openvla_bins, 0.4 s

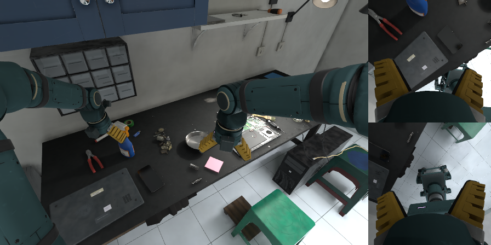R 118 93 536, 0 77 64, 97 16 -19, 87. L -290 59 689, 4 66 75, 97 16 -20, 87. Camera 1538, 0 -77 -64

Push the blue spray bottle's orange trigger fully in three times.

128 128 128 128 128 128 254 114 140 150 182 139 118 254
